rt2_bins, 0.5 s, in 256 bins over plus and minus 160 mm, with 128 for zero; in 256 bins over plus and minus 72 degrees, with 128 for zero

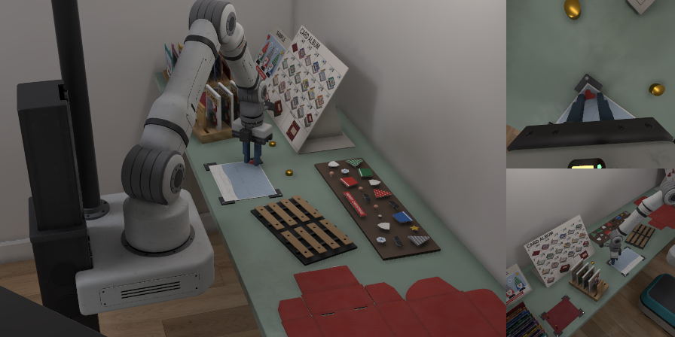R 410 458 16, 1 1 -100, 67 -74 0, 24. Base. Camera -108 -1360 1035, 24 84 -48, 96 -28 0

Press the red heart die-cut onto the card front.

0 128 128 133 128 128 128 255 128 128 128
